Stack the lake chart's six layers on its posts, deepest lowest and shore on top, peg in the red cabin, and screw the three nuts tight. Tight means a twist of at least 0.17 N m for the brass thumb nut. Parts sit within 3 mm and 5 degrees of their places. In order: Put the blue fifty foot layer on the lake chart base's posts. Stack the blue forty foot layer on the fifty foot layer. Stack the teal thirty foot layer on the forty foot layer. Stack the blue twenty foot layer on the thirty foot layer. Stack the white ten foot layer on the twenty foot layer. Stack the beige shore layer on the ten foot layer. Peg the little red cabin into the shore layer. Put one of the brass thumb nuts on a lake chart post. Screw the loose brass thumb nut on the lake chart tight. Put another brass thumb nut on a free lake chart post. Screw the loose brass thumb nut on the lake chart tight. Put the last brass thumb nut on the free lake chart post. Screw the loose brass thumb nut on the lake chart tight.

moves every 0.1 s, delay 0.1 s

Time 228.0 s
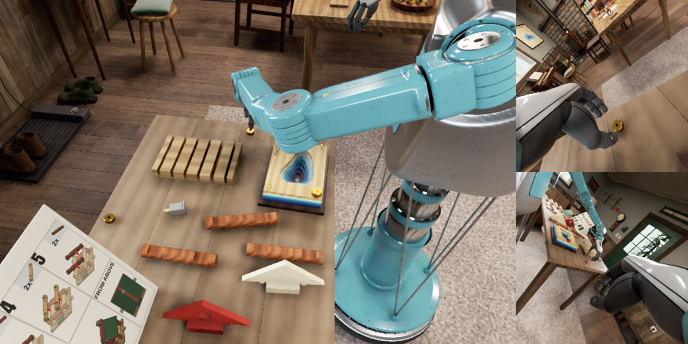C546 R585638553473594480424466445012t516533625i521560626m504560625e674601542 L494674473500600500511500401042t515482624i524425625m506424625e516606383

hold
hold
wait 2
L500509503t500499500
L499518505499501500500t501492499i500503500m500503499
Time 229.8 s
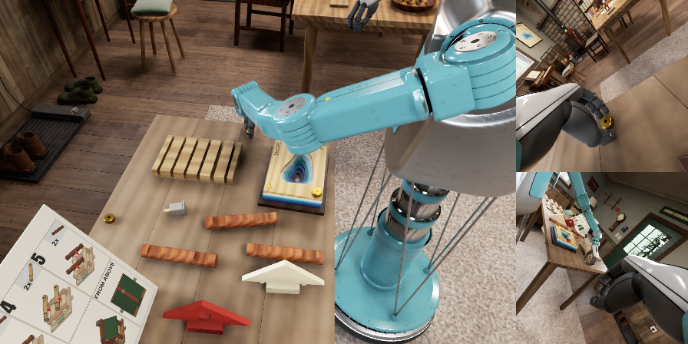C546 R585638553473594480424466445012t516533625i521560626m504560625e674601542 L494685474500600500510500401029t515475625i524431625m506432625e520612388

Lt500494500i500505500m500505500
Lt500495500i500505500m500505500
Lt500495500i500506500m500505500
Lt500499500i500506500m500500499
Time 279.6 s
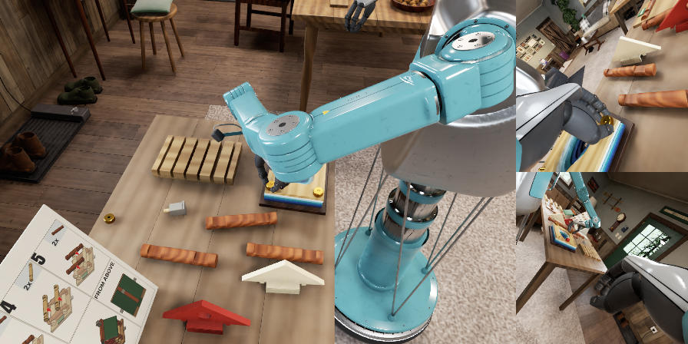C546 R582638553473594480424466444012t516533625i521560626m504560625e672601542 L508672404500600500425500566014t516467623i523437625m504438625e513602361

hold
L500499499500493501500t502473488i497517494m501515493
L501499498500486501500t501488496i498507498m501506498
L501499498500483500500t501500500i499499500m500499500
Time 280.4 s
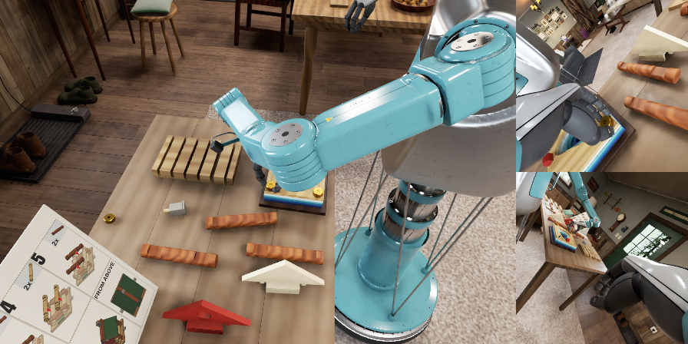C546 R582638553473594480424466445012t516533625i521560626m504560625e672601542 L508671403500600499402500522021t515471624i524435625m504435625e514602355

L500500500501470500500t501509500i500491500m501492500
L500500500500481500500t500510500i500493500m502493500
L500500500t499506501
hold
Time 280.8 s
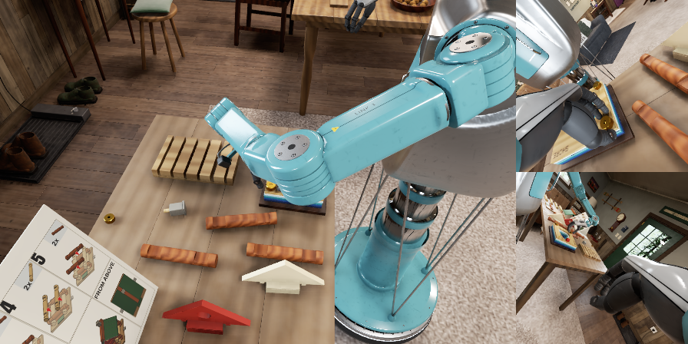C546 R582638553473594480424466444012t516533625i521560626m504560625e672601542 L508671403500600499400500499037t516479624i524428626m505428625e516602350

hold
L500500500501500500500t500496500i499504500m501503500
L501500501t500491500i499509500m501509500
L501500501501501500500t500486500i500513500m500512500
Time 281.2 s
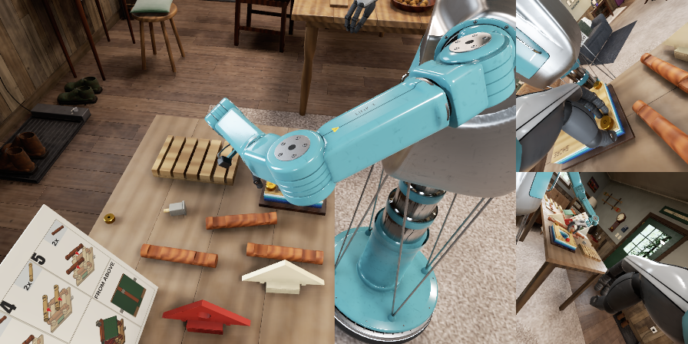C546 R582638553473594480424466445012t516533625i521560626m504560625e672601542 L508671404500600500400500499031t515476625i524431626m506430625e516602349

Lt500488500i500513500m500512500
Lt500493500i500506500m500506500
L500501500500502500500t500492497i499504498m500503498
L499501500500510500500t502477491i498510495m499509494
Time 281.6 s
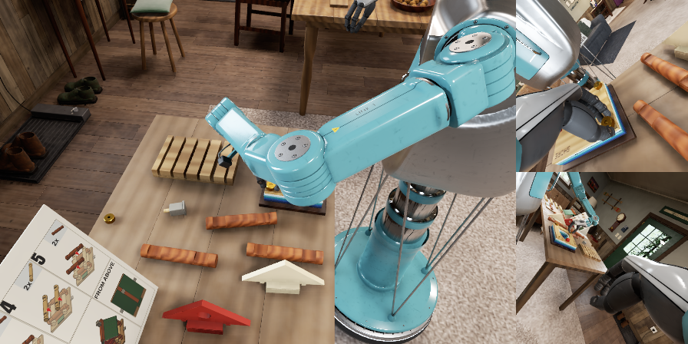C546 R582638553473594480424466444012t516533625i521560626m504560625e672601542 L508671404500600501400500501018t515471626i524438626m507438626e516602350

L499501500500519500500t504466485i497517493m499515492
L500500500499523500500t504463483i497519493m499517492
L500499500499522500500t503463482i496521492m499517492
L500500499500514500500
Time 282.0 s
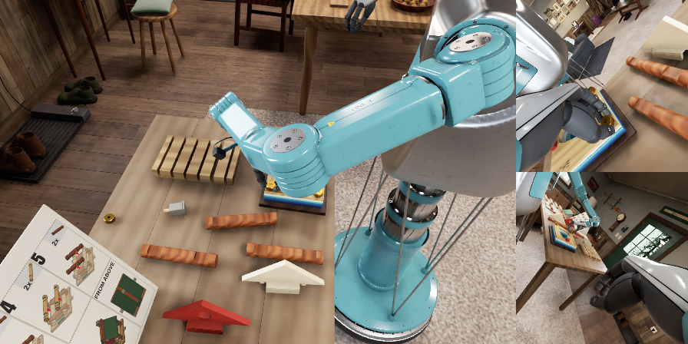C546 R582638553473594480424466445012t516533625i521560626m504560625e672601542 L508671404500600500405500531015t517468624i525438626m506439625e514603355

Li495522491
hold
hold
L500500499499510500500e497496506
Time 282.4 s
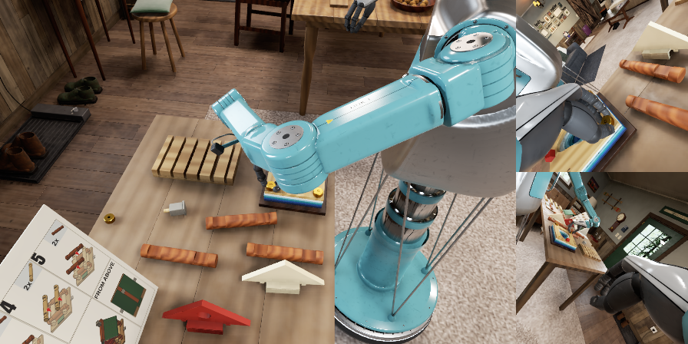C546 R582638553473594480424466445012t516533625i521560626m504560625e672601542 L508672404500600501406500535014t517468624i523437626m505440625e514603356

L500499499499518500500
L500499499499514501500t501465483m501514493
hold
hold
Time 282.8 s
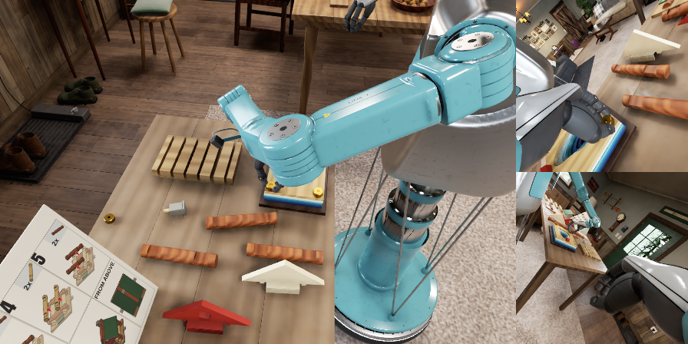C546 R582638553473594480424466445012t516533625i521560626m504560625e672601542 L508671404500600500414500551014t518468624i523437626m505440625e513602359

hold
L498499497500510500500t499465483
L498499496500518500500
L498499497500513500500t498466484i498522491m500513493
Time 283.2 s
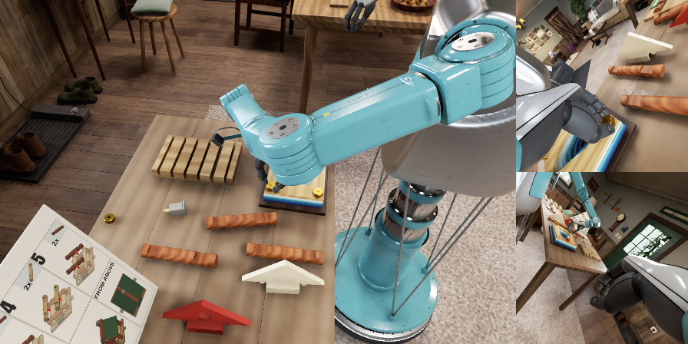C546 R582638553473594480424466445012t516533625i521560626m504560625e672601542 L508671404500600500421500562014t517468624i523437626m505440625e513601360

L499499499500505500500
L499499499
Lt500467485i494519492m500514493
L500500500500500500500
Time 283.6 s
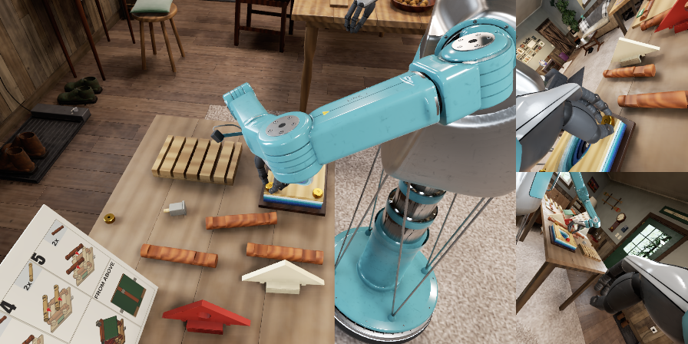C546 R582638553473594480424466445012t516533625i521560626m504560625e672601542 L508671404500600500424500565013t515467624i527439625m505440625e513601360

hold
hold
hold
L501499500500494501500t501472488i497517493m501512494
L501499499499487501500t500488496i499507498m501505498
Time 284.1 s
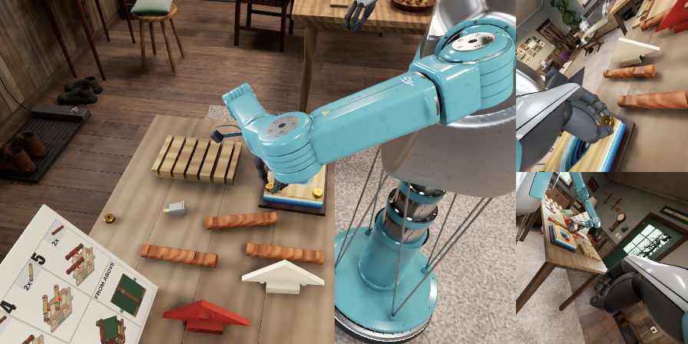C546 R582638553473594480424466444012t516533625i521560626m504560625e672601542 L508671403501600500423500564014t515467624i524438626m505439625e513602360

L501499499499484501500t501500500i500499500m499500500
L501499500500482501500t501501500i499498500m499499500
L500499500501477500500t502501500i499497500m499499500
L500500499500472500500t501501500i499498500m500498500
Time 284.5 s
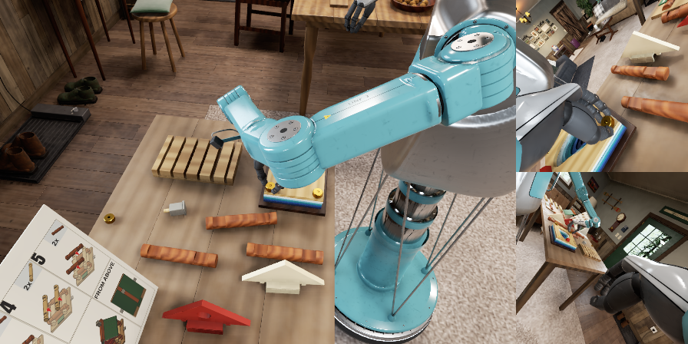C546 R582638553473594480424466445012t516533625i521560626m504560625e672601542 L508671403499600500410500543018t513470624i525436626m504438625e514602356

L500500499500469500500t501504500i500496500m500495500
L500500499500470500500t502509500i500491500m501488500
L500500500500482500500t502510500i500492500m502491500
L500500500501494500500t501506500
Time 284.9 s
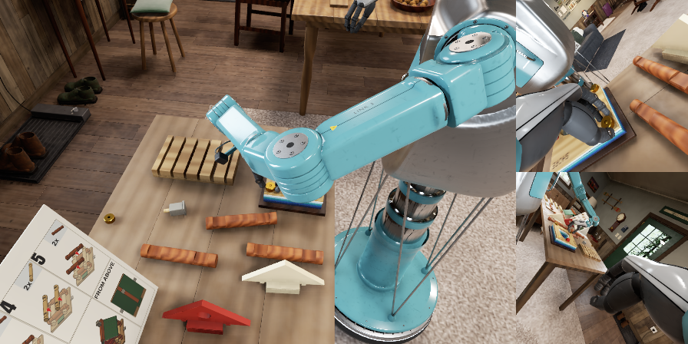C546 R582638553473594480424466444012t516533625i521560626m504560625e672601542 L508671403500600499400500502031t515476624i524430626m505430625e516603350

Lt500501500
L500500500500500500500
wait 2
Lt500497500i500504500m500503500
L499501501500501500500t500491500i500509500m500508500
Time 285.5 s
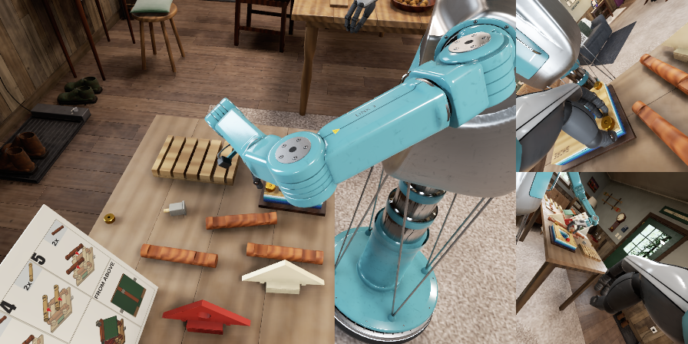C546 R582638553473594480424466445012t516533625i521560626m504560625e672601542 L508671403500600500400500500037t515479624i524427626m506427625e517603349

Lt500488500i500513500m500512500
L500500500500501500500t500488500i500513500m500512500
Lt500490500i499507500m500505500
L500500500501502500500t500499499i499503499m500501499
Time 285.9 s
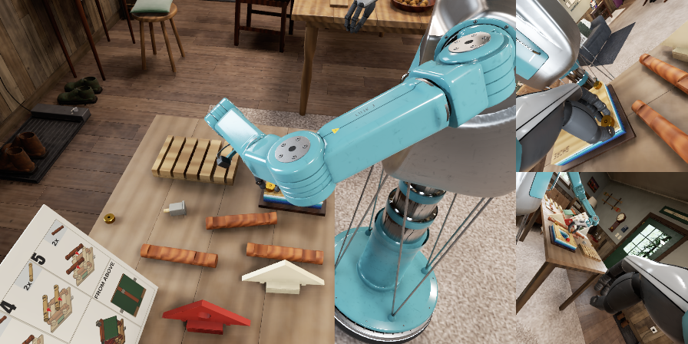C546 R582638553473594480424466445012t516533625i521560626m504560625e672601542 L508671403500600500400500501017t515470625i525438627m506438626e516603350

L500500500500510500500t501485494i498509496m500506496e496497507
L500501501500519500500t503473488i497516494m499513493
L500500501500523500500t504464483i496519492m499517492
L500499500500521500500t503466483i496518492m499517491
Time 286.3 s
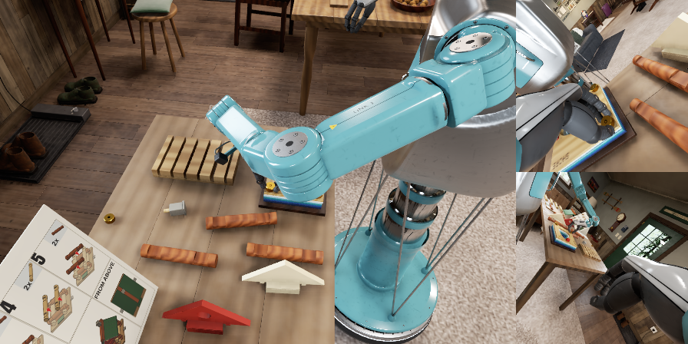C546 R582638553473594480424466445012t516533625i521560626m504560625e672601542 L508672403500600500402500520013t517467624i524440625m506439624e515602354

L500499500500513500500t502465483i496520492m500518492
hold
Lt499465483i497522491m501517492
hold
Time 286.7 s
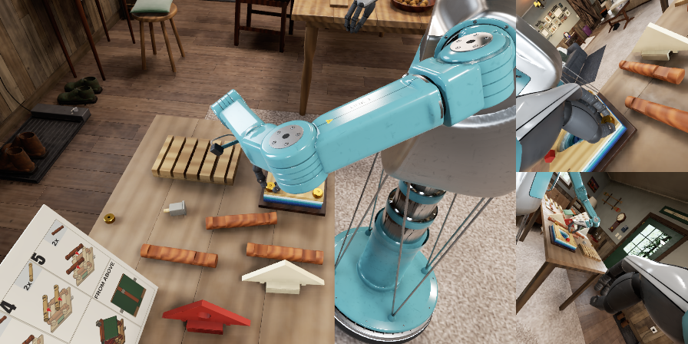C546 R582638553473594480424466444012t516533625i521560626m504560625e672601542 L508671403500600500406500535014t520467624i523438626m505440625e514602356

L500500500500502501500t497467484i498521492m500515492
L500500500500511501500
L500500500499518501500
L500500500499513500500t496468485i496518492
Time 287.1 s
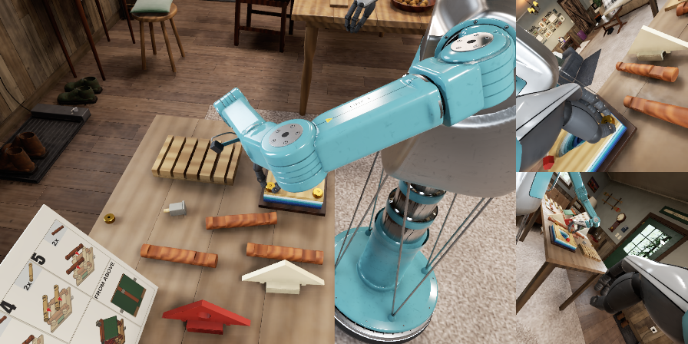C546 R582638553473594480424466445012t516533625i521560626m504560625e672601542 L508671403500600500412500547014t520468624i525439626m505440625e514602358

L500500500500505500500
Lt495469486i496518493m500514493
hold
L500500500500502500500t495468485m500515493
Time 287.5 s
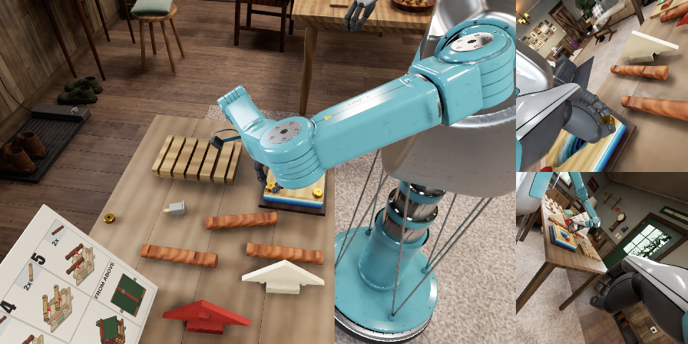C546 R582638553473594480424466444012t516533625i521560626m504560625e672601542 L508671403500600500414500551014t519468624i525438626m505440625e514602358

L500500500500510500500
L500499500500517501500
L500499500500514501500t494469485
L500499500500506500500
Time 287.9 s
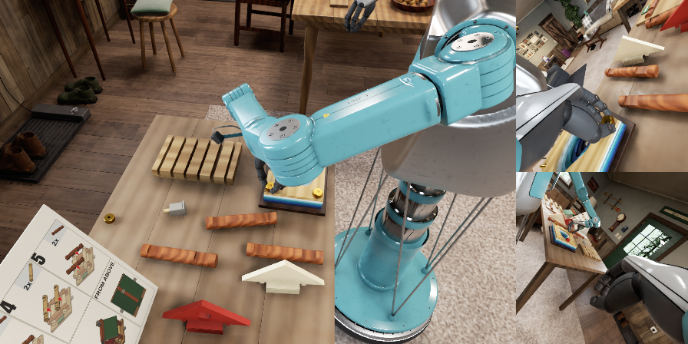C546 R582638553473594480424466445012t516533625i521560626m504560625e672601542 L508671403499600500424500565013t519468624i525439626m505440625e513602360

Lt493469486m501514493
hold
hold
Lt492470486i496517493
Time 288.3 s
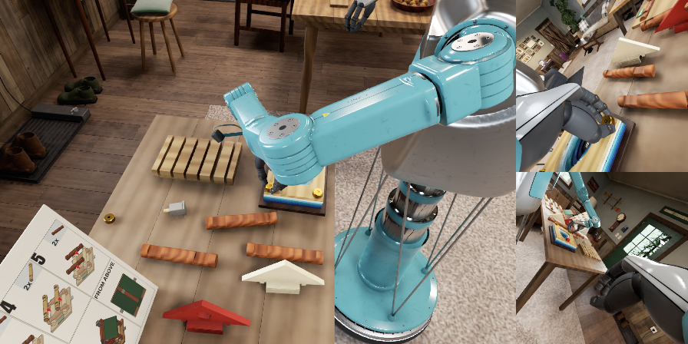C546 R582638553473594480424466444012t516533625i521560626m504560625e672601542 L508671403500600500424500565014t519468624i526439626m506439625e513602360

hold
hold
hold
L500498500500495500500t495484495i498508498m500508497
L500498501500489500500t501500500i500499500m500501500
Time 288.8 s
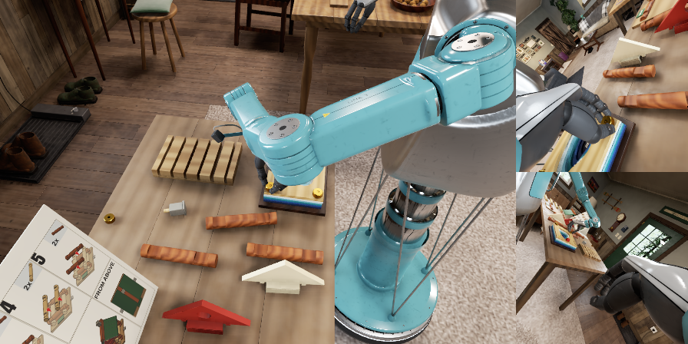C546 R582638553473594480424466444012t516533625i521560626m504560625e672601542 L508671403500600500423500564014t518468624i526439625m506439625e513602360

L500498501500486500500t501501500m500499500
L500497500500486500500t501501500i500498500m500499500e500496494
L500491499500488500500t500501499i500498499m500498499
L500482500500492501500t500502499m500498499
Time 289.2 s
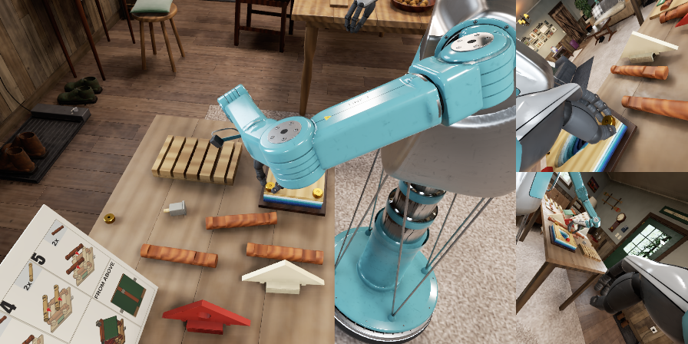C546 R582638553473594480424466445012t516533625i521560626m504560625e672601542 L508669403500600500411500546019t518470624i526437626m506436626e513601357

L500471500500496500500t498507500i499492500m500492500
L500463500t498509500i499491500m500491500e496481492
L500466500t497507500i498493500m500493500e494477495
L500475500500500500500t498504500e495479497
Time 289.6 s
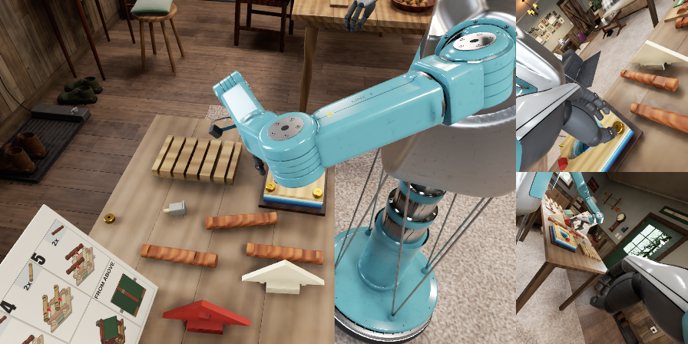C546 R582638553473594480424466445012t516533625i521560626m504560625e672601542 L508656403499600500409499542035t517478624i525428625m506428625e512594354

L500487500e497488500
L500496500
hold
L500500500
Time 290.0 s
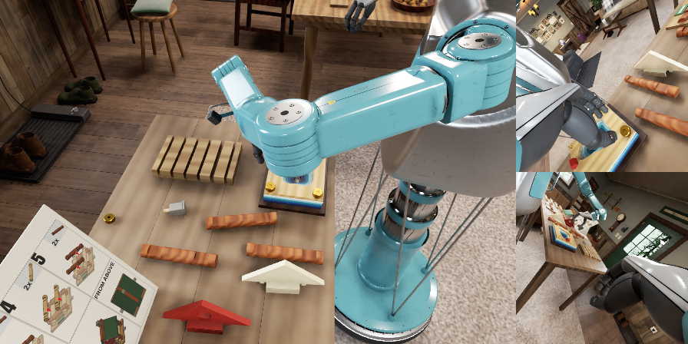C546 R582638553473594480424466445012t516533625i521560626m504560625e672601542 L508652403499600500409500542037t515480624i524428625m506427625e511590354

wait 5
L500501500
hold
hold
hold
B500503495
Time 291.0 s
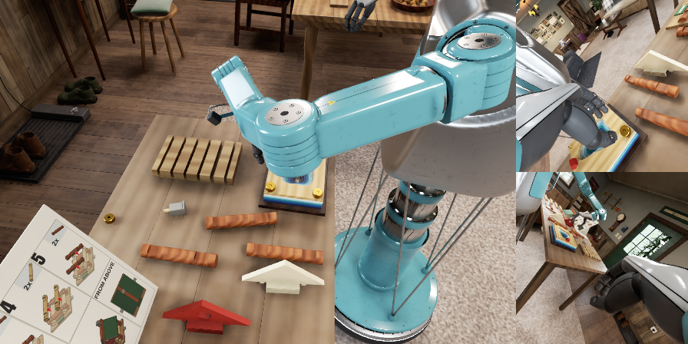C546 R582638553473594480424466445012t516533625i521560626m504560625e672601542 L508652403499600500409500542037t515480624i524428625m506427625e511591354

B501512482
L500500500 B502523465
B502533450
B503538442
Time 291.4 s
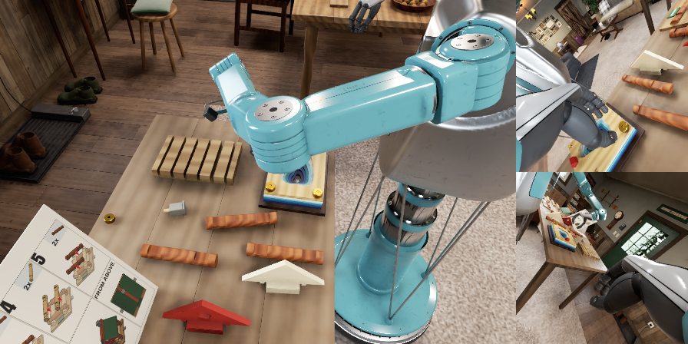C546 R589638549471594482420466451012t516533625i521560626m504560625e679601528 L503652406499600500413500549037t515480624i524428625m506427625e500591357

B503538442
B503533450
B502524463
B501512481
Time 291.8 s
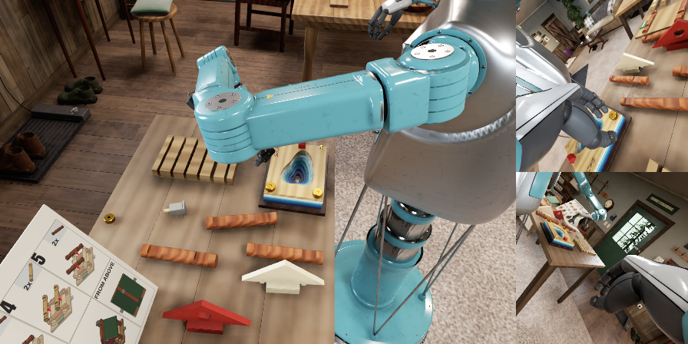C546 R602638538469594487413466464012t516533625i521560626m504560625e687601505 L494652411500600500422500563037t515480624i524428625m506427625e484591363

hold
hold
hold
hold
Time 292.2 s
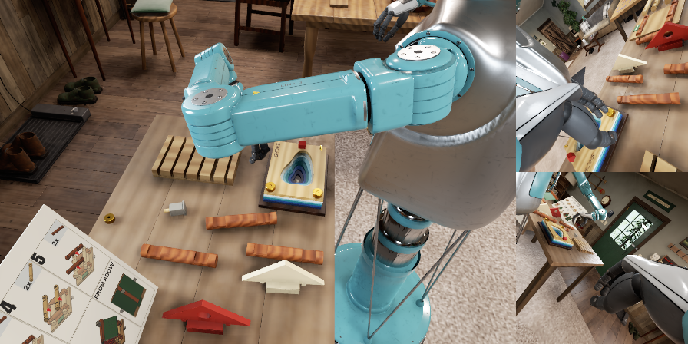C546 R604638537469594487412466466012t516533625i521560626m504560625e687601504 L493652413499600500423500564037t515480624i524428625m506427625e483591364

hold
hold
L499500500500499500500t500501500i500498500m500499500
L493501498500491500500t500502500i500497500m500497500
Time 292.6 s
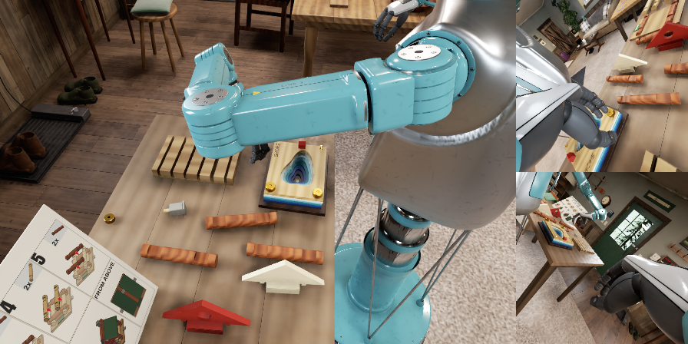C546 R604638537469594487412466466012t516533625i521560626m504560625e687601504 L493652412499600500423500564037t515480624i524428625m506427625e483591364

L486502496500481500500
L479503493500472500500
L474503492500465500500i500499500
L471503491500460500500
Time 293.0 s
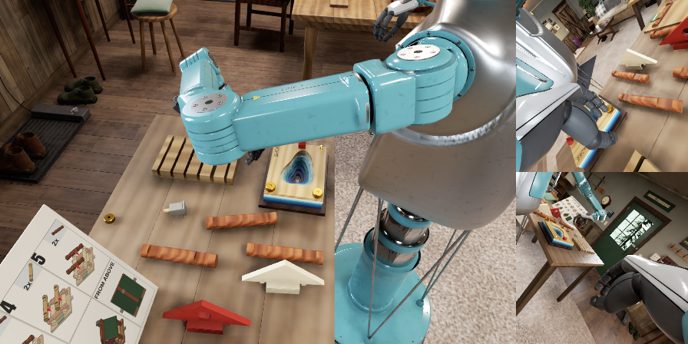C546 R604638537469594487412466466012t516533625i521560626m504560625e687601504 L486653410500600500407500537042t515481624i524425625m506424625e484591357

L469503490500458500500e503497476
L468503490500458500500e504496476
L468501491501458500500e505497475
L468501490501457501500e506497474
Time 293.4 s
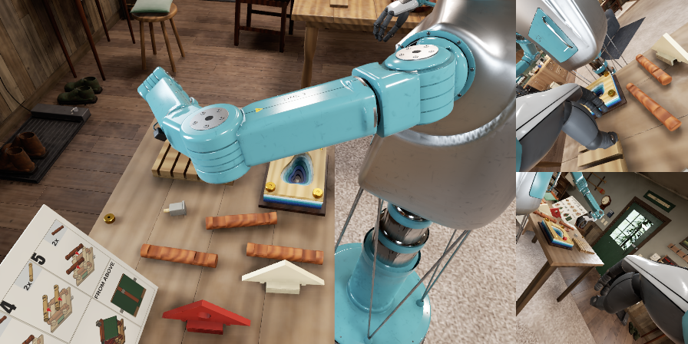C546 R604638537469594487412466466012t516533625i521560626m504560625e687601504 L472655407500600499403500475042t515482624i524424625m506424625e485590346

L468500490500457501500
L469500490500458500500
L468500491501458500500
L468500490501457501500
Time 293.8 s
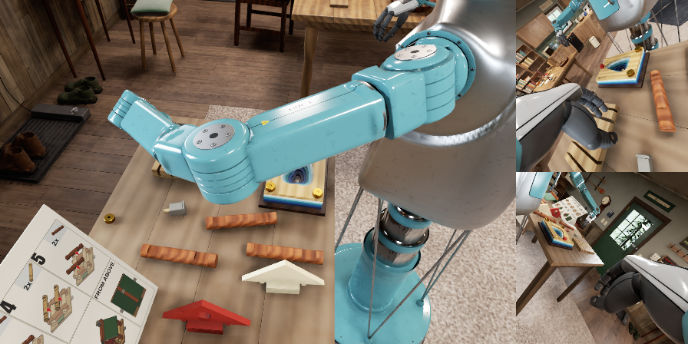C546 R604638537469594487412466466012t516533625i521560626m504560625e687601504 L458655402501600499438500421042t515482624i524424625m506424625e488589336

L468500490500457501500
L469500490500458501500
L469500491500458501500e506491485
L469500491500457501500e505490488
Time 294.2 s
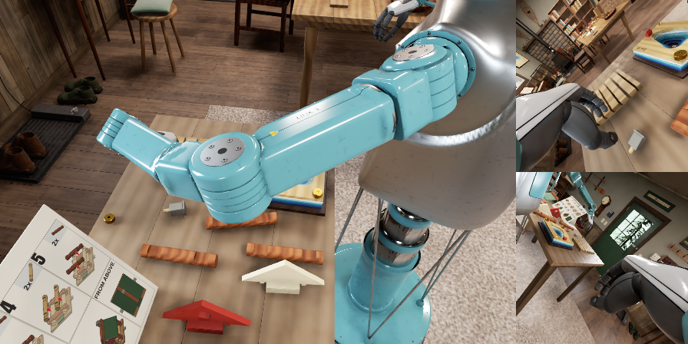C546 R604638537469594487412466466012t516533625i521560626m504560625e687601504 L443655398501600499506499400042t515482624i524424625m506424625e492586328

L469500491501458501500e502492493
L470501492501459501500
L470503492500459501500
L470507492500459500500
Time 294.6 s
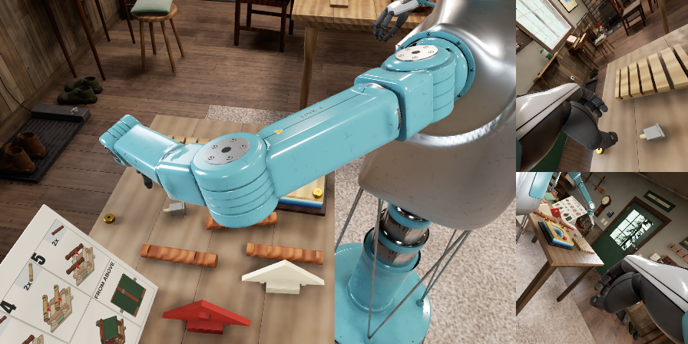C546 R604638537469594487412466466012t516533625i521560626m504560625e687601504 L431655394501600500558500418042t515482624i524424625m506424625e492584327

L470511492500459501500
L469516492499459501500
L469520491499459501500
L471522493499462501500
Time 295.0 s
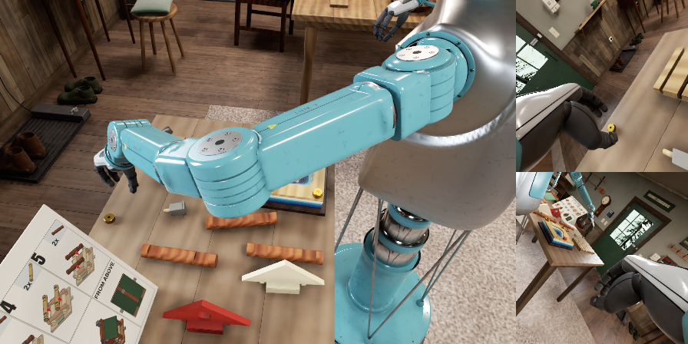C546 R604638537469594487412466466012t516533625i521560626m504560625e687601504 L418660391501600501594499467042t515482624i524424625m506424625e488588336

L476523494499468501500
L484524496499478501500
L491526498498487501500
L497519499498494501500
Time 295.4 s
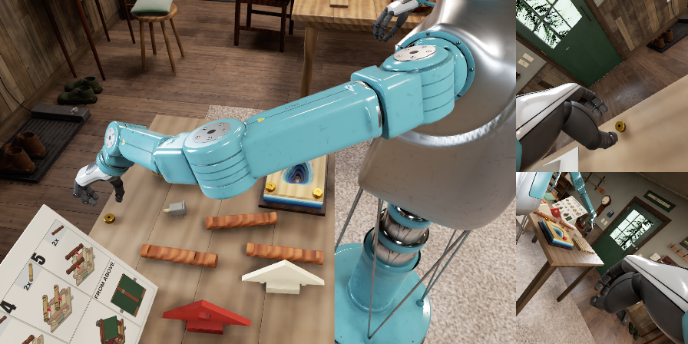C546 R604638537469594487412466466012t516533625i521560626m504560625e687601504 L409670388501600501600499508042t515482624i524424625m506424625e486595348

hold
L500501500
hold
hold
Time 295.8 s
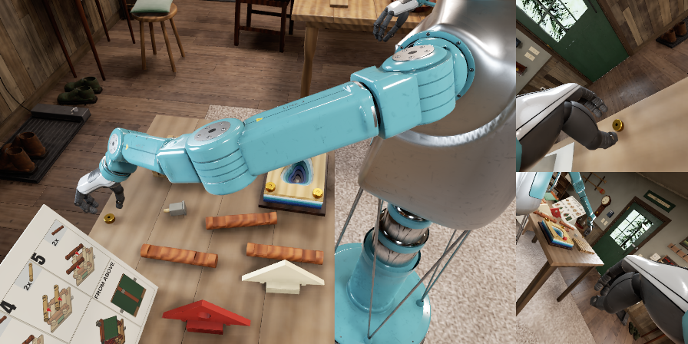C546 R604638537469594487412466466012t516533625i521560626m504560625e687601504 L408674388500600500599500511042t515482624i524424625m506424625e486596350

hold
hold
L497509499t500497500i500504500m500504500
L494518499t500493499i499503500m500503499
L495520500501500499500t500499500i500501500m500502500
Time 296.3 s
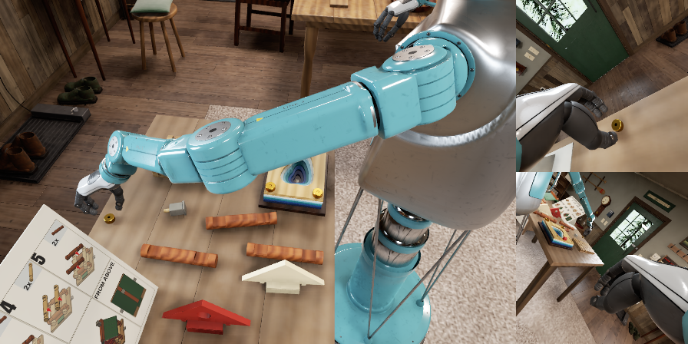C546 R604638537469594487412466466012t516533625i521560626m504560625e687601504 L407678388500600500599500511037t515479624i524427625m506427625e486598353

L497517500t500496500i500502500m500502500
L498515500t501488498i500507499m500506499
L499514500t500499500i500501500m500501500
L500509500t499503500
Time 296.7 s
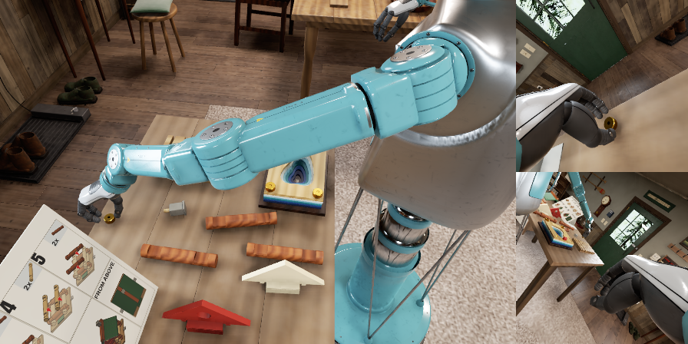C546 R604638537469594487412466466012t516533625i521560626m504560625e687601504 L406685388501600501599499511025t516471623i524431625m506431624e487603359

Lt499508502m500497501
Lt500504501
hold
Lt500496500i500502500m500503500
Lt500494500i500504500m500505500
